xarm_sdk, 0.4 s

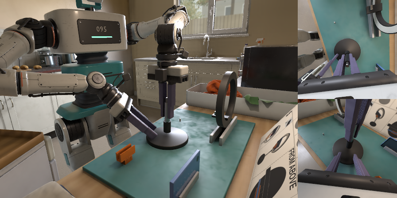R 459 -29 863, 50 50 -70, 71 -71 0, 50. L 497 7 928, -1 0 -100, 100 9 -1, 17. Base. Camera 874 -452 1161, -68 67 -29, 71 70 -4
right.set_servo_cartesian([458.9, -29.5, 863.5, 179.8, -45.3, 45.3])
right.set_gripper_position(331)
left.set_servo_cartesian([497.4, 7.4, 927.9, -179.7, 0.2, 94.9])
left.set_gripper_position(113)
base.move(0.0, 0.0, 0.0)

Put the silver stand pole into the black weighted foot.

right.set_servo_cartesian([459.9, -29.7, 859.6, 180.1, -44.9, 45.0])
right.set_gripper_position(332)
left.set_servo_cartesian([497.9, 7.4, 922.7, -179.8, 0.0, 95.0])
left.set_gripper_position(0)
